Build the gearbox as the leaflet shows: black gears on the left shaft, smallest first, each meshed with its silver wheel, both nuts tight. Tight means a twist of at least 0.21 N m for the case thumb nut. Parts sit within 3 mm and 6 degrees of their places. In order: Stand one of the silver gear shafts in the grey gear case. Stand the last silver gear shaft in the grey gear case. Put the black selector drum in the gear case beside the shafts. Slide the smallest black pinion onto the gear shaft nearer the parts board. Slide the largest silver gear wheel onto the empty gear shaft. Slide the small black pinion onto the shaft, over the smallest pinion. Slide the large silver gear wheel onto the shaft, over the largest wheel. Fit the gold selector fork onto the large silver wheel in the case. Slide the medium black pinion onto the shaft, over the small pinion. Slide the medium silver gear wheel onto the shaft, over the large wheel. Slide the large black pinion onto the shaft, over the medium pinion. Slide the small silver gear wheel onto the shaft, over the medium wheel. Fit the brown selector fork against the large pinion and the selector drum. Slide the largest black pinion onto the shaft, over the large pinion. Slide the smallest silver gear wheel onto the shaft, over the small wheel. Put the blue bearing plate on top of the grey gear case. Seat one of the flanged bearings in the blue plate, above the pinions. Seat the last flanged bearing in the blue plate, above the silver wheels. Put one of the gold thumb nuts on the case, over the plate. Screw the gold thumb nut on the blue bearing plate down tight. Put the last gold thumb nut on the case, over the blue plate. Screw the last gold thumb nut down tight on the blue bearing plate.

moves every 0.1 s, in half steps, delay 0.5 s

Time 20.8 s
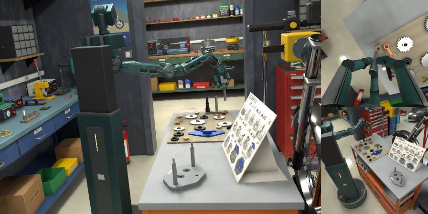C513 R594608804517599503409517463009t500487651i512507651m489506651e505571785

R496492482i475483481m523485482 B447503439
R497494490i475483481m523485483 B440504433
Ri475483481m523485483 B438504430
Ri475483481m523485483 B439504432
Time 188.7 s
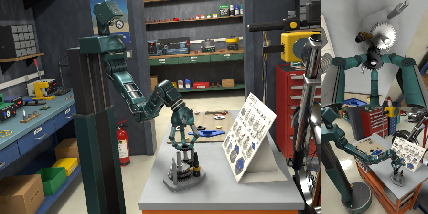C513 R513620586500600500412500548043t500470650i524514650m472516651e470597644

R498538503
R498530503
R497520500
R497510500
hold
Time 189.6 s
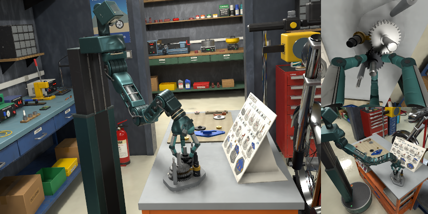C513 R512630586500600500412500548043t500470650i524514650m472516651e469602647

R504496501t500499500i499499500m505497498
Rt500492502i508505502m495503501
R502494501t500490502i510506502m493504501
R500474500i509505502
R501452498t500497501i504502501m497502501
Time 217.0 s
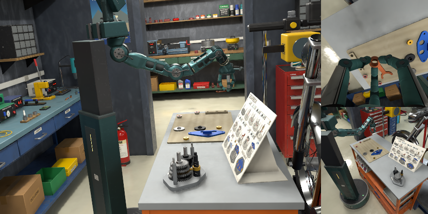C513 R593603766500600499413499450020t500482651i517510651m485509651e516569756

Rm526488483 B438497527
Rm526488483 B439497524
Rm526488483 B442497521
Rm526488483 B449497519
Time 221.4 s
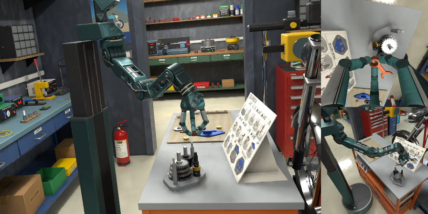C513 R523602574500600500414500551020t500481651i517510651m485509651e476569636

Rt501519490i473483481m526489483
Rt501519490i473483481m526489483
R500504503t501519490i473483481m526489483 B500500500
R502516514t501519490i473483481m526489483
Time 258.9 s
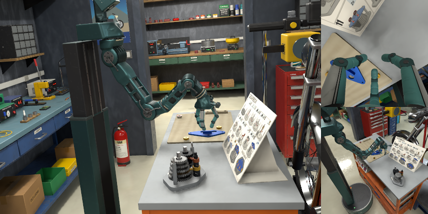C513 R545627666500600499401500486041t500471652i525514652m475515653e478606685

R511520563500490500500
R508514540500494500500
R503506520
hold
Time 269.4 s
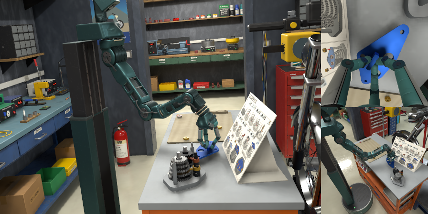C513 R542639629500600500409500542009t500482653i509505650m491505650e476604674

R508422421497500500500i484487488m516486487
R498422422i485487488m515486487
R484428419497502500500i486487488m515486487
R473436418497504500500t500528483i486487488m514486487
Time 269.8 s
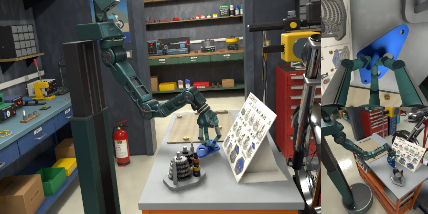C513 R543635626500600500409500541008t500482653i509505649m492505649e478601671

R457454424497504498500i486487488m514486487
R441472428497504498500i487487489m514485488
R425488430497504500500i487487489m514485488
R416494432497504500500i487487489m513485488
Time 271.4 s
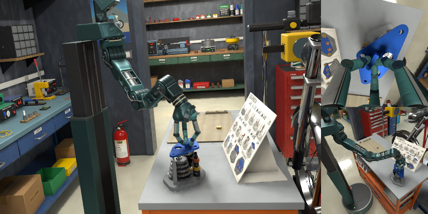C513 R515613576500600496412502547007t500482653i508505649m492504649e470581640

R500508503i491486491m510484489
R498506503i492486492m510484490
Ri492486492m510483490
R497498500i492486493m509483490
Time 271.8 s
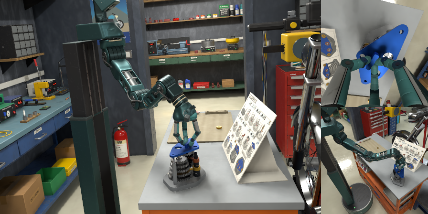C513 R515614576499600496412501547007t500482653i508505649m492504649e470581640

R497498498i493486493m509483490
R501498496i493486493m509483490
R504498498i493486492m509483490
R505498504t500530480i494486493m508483490
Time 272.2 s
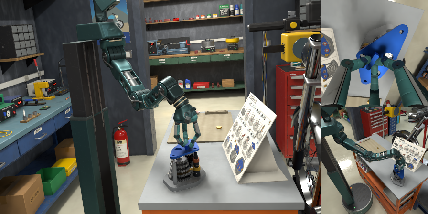C513 R515615576498600496412500547007t500482653i508505649m492504649e471581641

Ri494486493m508483490
R499498504i494486493m508483490
R495498504i495486494m508483491
R496504502i495486494m508483491
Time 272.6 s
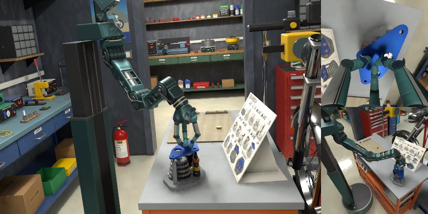C513 R515616575498600496412500547007t500482653i508505650m492504649e470581641

R498508499i495486494m508483491
Ri495485494m508483491
R500500500i495485494m508483491
Ri495485494m508483491
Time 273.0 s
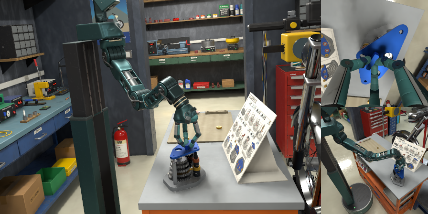C513 R515615576498600496412500547007t500482652i508505649m492504649e471581641

Ri495485494m508483491
R500498500i495485493m508483491
R499506502i495485493m508483491
R499514502i495485493m508483491
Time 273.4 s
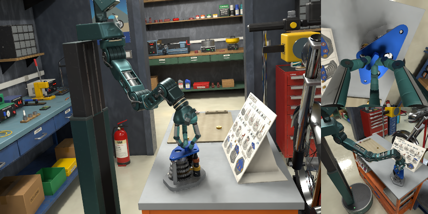C513 R514617576498600496412500547007t500482652i508505650m492504649e470582641

R499518502i495485494m508483491
R500516500i495485494m508483491
R500508500i495485494m508483491
Ri495485494m508483491
Ri495485493m508483491
Ri495485493m508483491
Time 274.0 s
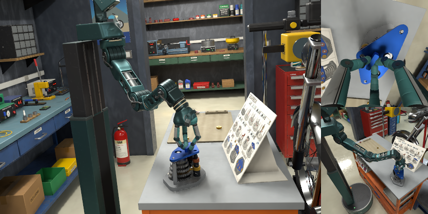C513 R514619576498600496412500547007t500482652i508505649m492504649e470582642

R500500500t500523487i494493496m509491494
Rt500508496i499496498m502495498
R500498497t500499500i501500500m499500500
Rt500499500i501501500m499501500
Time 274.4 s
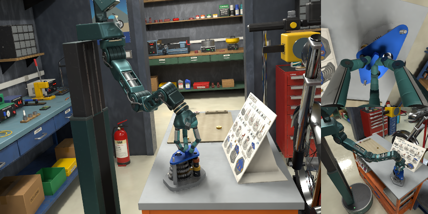C513 R514621576498600496412500547007t500482652i508505650m492504649e470583642

R501494498t500499499i502501500m498501500
R503482500t500499499i502501500m498501500
R508468503t500497500i507504501m494504501
R521468515500496500500t500497500i509505502m491505502
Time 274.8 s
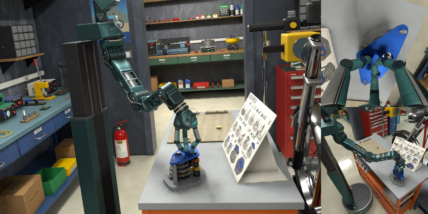C513 R514621576498600496412500547008t500481653i508505649m492504649e470583642

R536480531500492500500t500499500
R556492548500488500500m495503502
R572502565502484501500i502501501
R579510575502480501500m498501501
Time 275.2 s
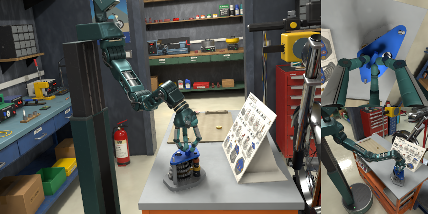C513 R515618575498600496412500547014t500478652i511506650m490506649e470582641

R580516578502480501500i501501501
R575520577500480500500
R571522579500478500500
R564522581502476501500
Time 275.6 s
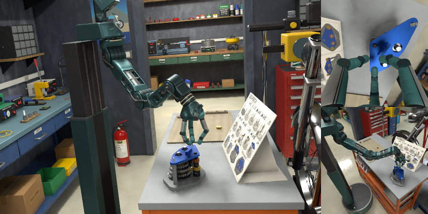C513 R524615583498600496409500540028t500477652i519511652m481511652e474582643

R560520584502476501500t500497500i503502500m497502500
R554518589503474500500t500492500i507504500m492504500
R545518595503472500500t500490500i509505500m491505500
R533518601500472500500
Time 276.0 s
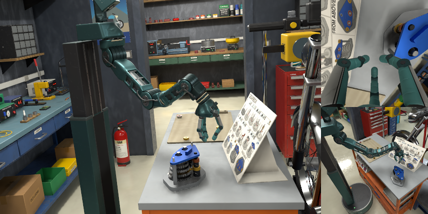C513 R541618600498600496403499526029t500477652i520512653m480511652e482584651

R525514605500472500500
R516514608502472501500
R508512607503474500500
R504510607503476500500
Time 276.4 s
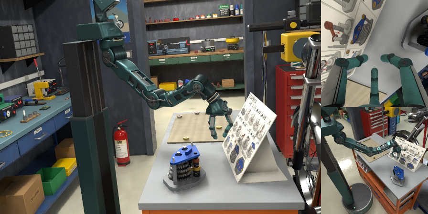C513 R554623619498600497400498507040t500471652i524514653m476514652e488586660

R500506606502478501500
R496504604502480501500
R495506605503484502500
R495508605503486502500
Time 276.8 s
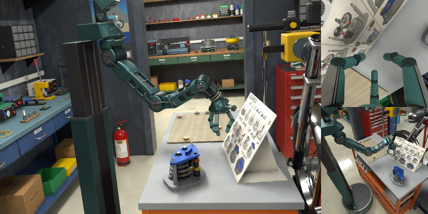C513 R559626641498600496401498486051t500466652i529517653m471517652e490592671

R492508606503488500500
R493508609501488498500
R493510609502490501500
R494510607502490501500
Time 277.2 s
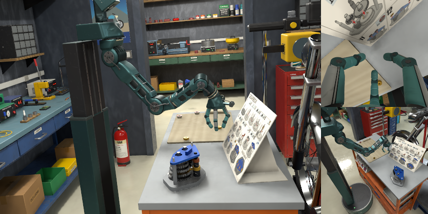C513 R558627664499600497405498470051t500466652i529517653m471517652e488599682

R494508607503490500500
R493510609503488500500
R494510610502488501500
R493512611500486500500
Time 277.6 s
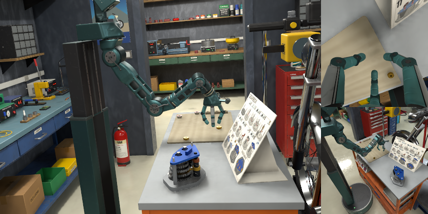C513 R557629688499600497408498462051t500466652i529517653m471517652e485603693

R493514611501486498500
R494514610503486500500
R497512606503484500500
R498510608503484500500
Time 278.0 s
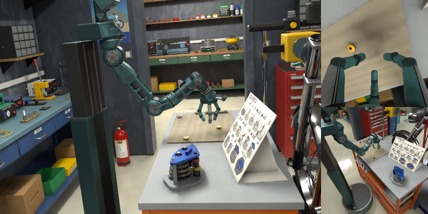C513 R556631711499600498411498454051t500466652i529517653m471517652e483606703

R496508611503484500500
R493508611500484500500
R490508609501484498500
R490508606501486498500
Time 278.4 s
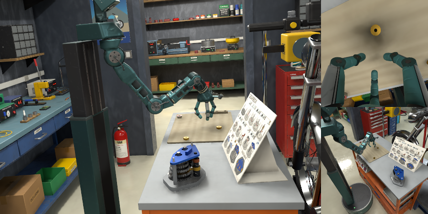C513 R554634735499600499416499445051t500466652i529517653m471517652e482606712

R493508604503486500500
R493508604503486500500
R492506606501486498500
R491506607501488498500
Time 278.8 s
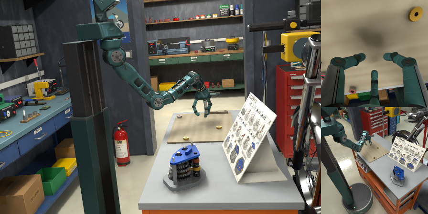C513 R553636759499600499424499435051t500466652i529517653m471517652e484602723

R488506608503488500500
R487504597503490500500
R489504583501492498500
R492502561
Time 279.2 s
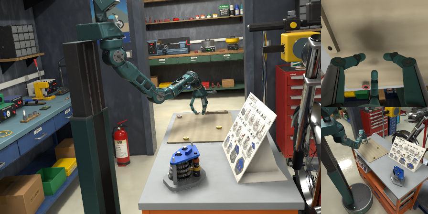C513 R552638782499600499431499428051t500466652i529517653m471517652e485597734

R495500541500498500500
R499500519
hold
hold
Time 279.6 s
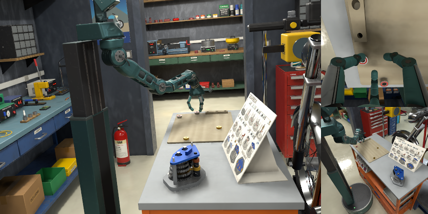C513 R549639804499600500437499422051t500466652i529517653m471517652e488587747

hold
R501510498501496498500
R503522500501492498500
R501530498
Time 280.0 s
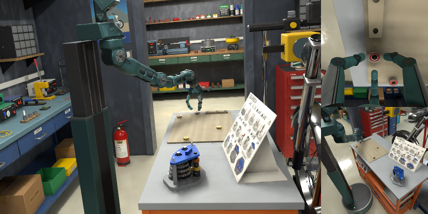C513 R548640812499600499439499421051t500466652i529517653m471517652e489578753

R501528498
R498518499
R500506500
hold
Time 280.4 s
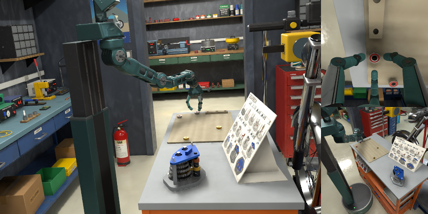C513 R548641811500600500440500420051t500466652i529517653m471517652e489579753

Rt500503500i497498500m502499500
Rt500508500i492496500m507496500
Rt500512500i489494500m510494500
Rt500512500i490494500m510494500
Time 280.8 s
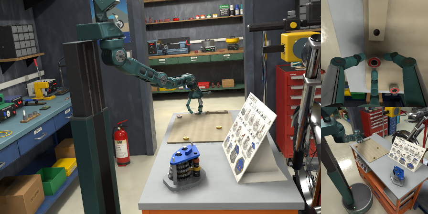C513 R549646811500600500441500419051t500466652i529517653m471517652e490578753

Rt500503499i495497498m504497498
Rt500508496i487493493m512493494
Rt500517490i477487485m522487486
Rt500522488i473484482m527485483
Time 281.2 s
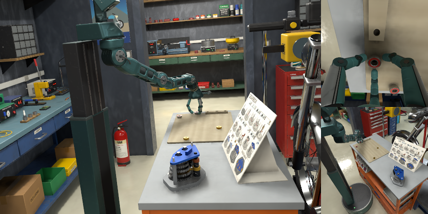C513 R549646811500600500441500419041t500472652i525514653m474515653e490578753

R500496500t500521489i474485483
R500480500i475485484
R500464500
R500460500
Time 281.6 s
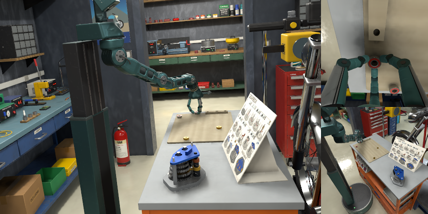C513 R549646811500600500441500419029t500477652i519511652m479512652e490578753

R499466502
R499480502
R500492500
hold
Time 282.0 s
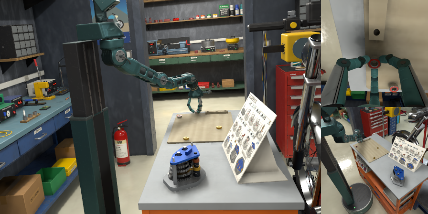C513 R549643811500600500441500419028t500478651i519511651m480512651e490578753

hold
R506496478499502502500
R514492451500506500500
R522490422502512501500
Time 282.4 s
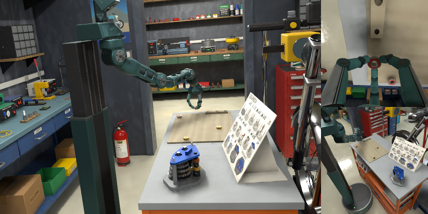C513 R549638812500600500441500419028t500478651i519511651m480512651e489579753

R525486404502516501500
R528484397500516500500
R527484396497516500500
R527486396499516502500
R527486396499518502500
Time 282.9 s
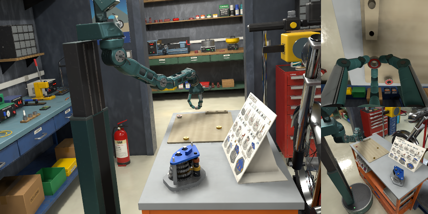C513 R550637807500600500440500420028t500478651i519511651m480512651e489582750

R522484395499518502500
R519482395500516500500
R518484394498516499500
R516484393497516500500
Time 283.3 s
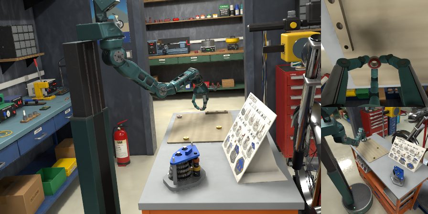C513 R556634785500600500431500428028t500478651i519511651m480512651e489591738

R516482393499518502500
R518484394499518502500
R514488392499518502500
R508490390500518500500
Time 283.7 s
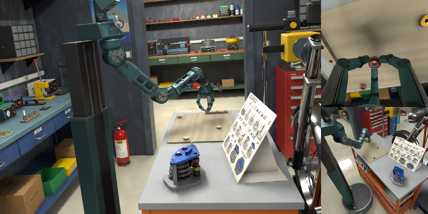C513 R561630762500600501422500437028t500478651i519511651m480512651e490596727

R504488389500518500500m525484484
R501486390498516499500m525484484
R500488388497518500500i475485485m525484484
R497490389499518502500i475485485m525484484
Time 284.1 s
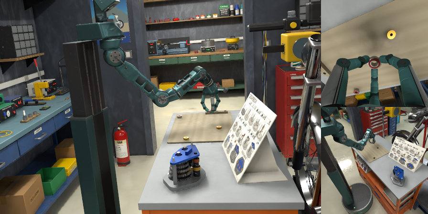C513 R564627739500600500415500448028t500478651i519511651m480512651e491598717

R493490391500518500500i475485485m525484484
R488490390500518500500i475485485m525484484
R481492390499518502500i475485485m525483484
R475490388498518499500i475485485m525483484
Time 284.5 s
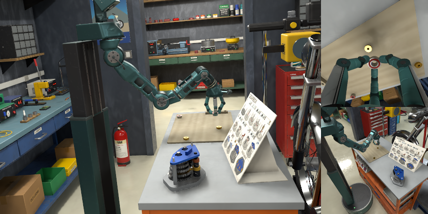C513 R566624715500600501408500460028t500478651i519511651m480512651e492599706

R472490393498518499500i475485485m525483484
R470490394499520502500i476485485m525483484
R467488399499520502500m525483484
R463488399500518500500m525483484
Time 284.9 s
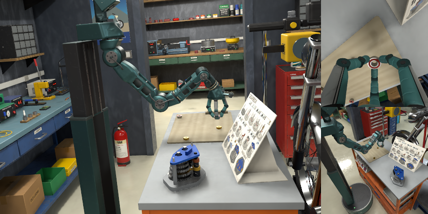C513 R564623691500600501404500473028t500478651i519511651m480512651e491599695

R456488401500518500500m525483484
R450486402500518500500m525483484
R445484406499518502500i476485485m525483484
R441484408499518502500i476485485m525483484
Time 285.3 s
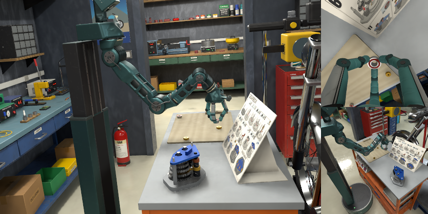C513 R558621668500600500401500487028t500478651i519511651m480512651e489599684

R438488412500516500500i476485485m525483484
R435490413498516499500i476485485m525483484
R431490415499518502500i476485485m525483484
R431490418499518502500i476485485m525483484
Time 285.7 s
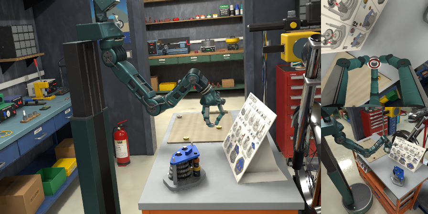C513 R549618646500600501400500500028t500478651i519511651m480512651e485598674

R434492417500516500500i476485485m525483484
R435494416500516500500i476485485m525483484
R439496421499516502500i476485485m525483484
R446500431499514502500i476485485m525483484
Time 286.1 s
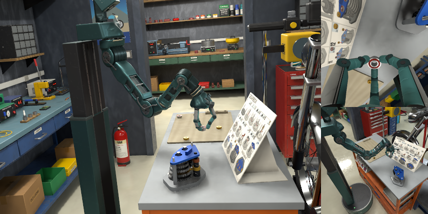C513 R535615627500600501401500513028t500478651i519511651m480512651e479597665

R462502447500510500500i476485485m525483484
R476502465498506499500i476485485m525483483
R487498483i476485485m525483483
Ri476485485m525482483
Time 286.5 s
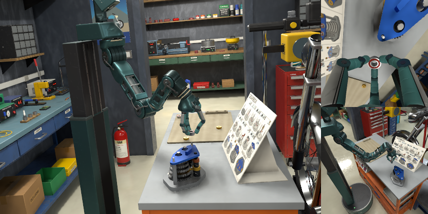C513 R521614608500600501403500526028t500478651i519511651m480512651e472595655

Ri476485485m524483484
R502500501i476485485m524483484
Ri476485485m524482484
Ri476485485m524482484
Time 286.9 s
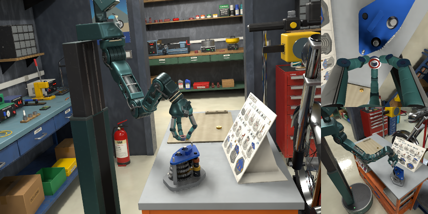C513 R512614596500600501406500533028t500478651i519511651m480512651e467593650

R503500490i476485485m524482484
R507500473i476485485m524482484
R509502460i476485485m524482484
R509506457i476485485m524482484
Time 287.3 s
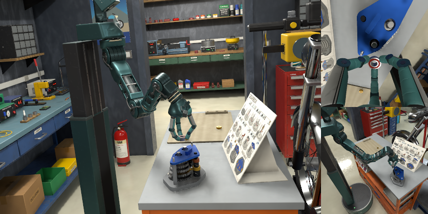C513 R511614596500600500406500533028t500478651i519511651m480512651e467593650

R504510468i476485485m524482484
R501514486i476485485m524482484
R500518497i476485485m524482484
R500518500i476485485m524482484
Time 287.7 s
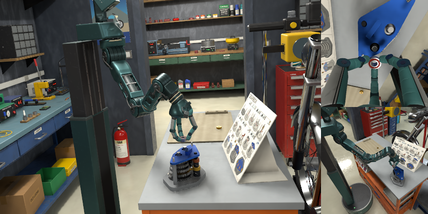C513 R512614592500600500406500533028t500478651i519511651m480512651e468591648

R501516498i476485485m524482484
R501514498i476485485m524482484
R500514500i476485485m524482484
R500514500i476485485m524482484
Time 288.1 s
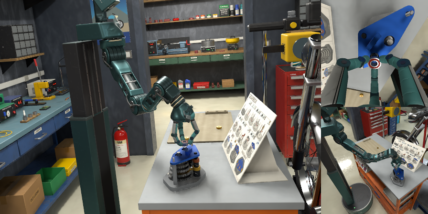C513 R513617586500600500406500534028t500478651i519511651m480512651e468587645

R500510500i476485485m524482484
Ri476485485m524482484
Ri477485485m524482483
Ri477485485m524482484
